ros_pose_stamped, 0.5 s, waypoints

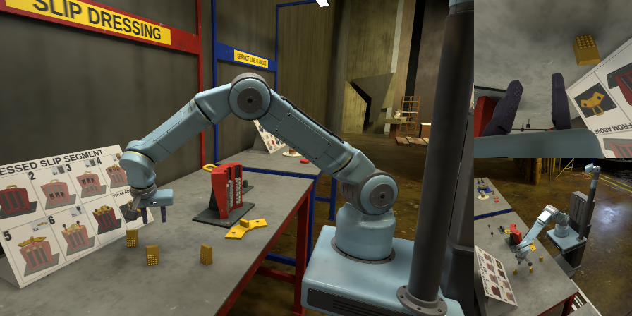R 629 228 89, 13 -20 -97, 82 58 -1, 40. Base. Camera 66 818 440, 41 -88 -22, -91 -42 0
pose: {position: {x: 0.6292, y: 0.2281, z: 0.0892}, orientation: {x: 0.457, y: 0.881, z: -0.059, w: 0.106}}
gripper: {position: 0.0402}
base: {forward: 0.0000, left: 0.0000, turn_left: 0.000}

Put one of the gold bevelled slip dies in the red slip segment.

pose: {position: {x: 0.6819, y: 0.2631, z: 0.0700}, orientation: {x: 0.478, y: 0.870, z: -0.058, w: 0.108}}
base: {forward: 0.0000, left: 0.0001, turn_left: 0.000}
